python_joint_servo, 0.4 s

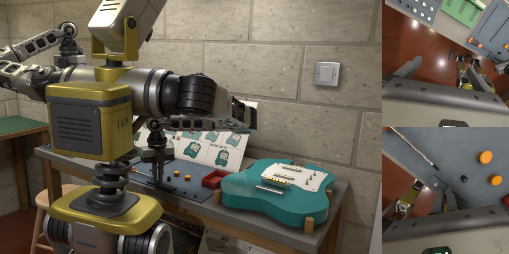R joints 68 16 -99 116 -116 87 60, 275 -1 24, 0 0 -100, 67 -74 0, 8. L joints 128 84 -97 118 -70 115 -141, 305 371 322, 0 0 -100, 0 -100 0, 110. Torso joints 471. Base. Camera -687 -487 503, 90 34 -26, 36 -93 1
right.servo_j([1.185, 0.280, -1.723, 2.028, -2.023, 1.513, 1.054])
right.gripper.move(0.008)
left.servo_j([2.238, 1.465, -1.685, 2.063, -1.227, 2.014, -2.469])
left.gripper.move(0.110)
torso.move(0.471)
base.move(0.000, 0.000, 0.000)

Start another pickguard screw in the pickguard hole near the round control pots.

right.servo_j([1.251, 0.287, -1.645, 2.092, -1.923, 1.584, 1.078])
right.gripper.move(0.000)
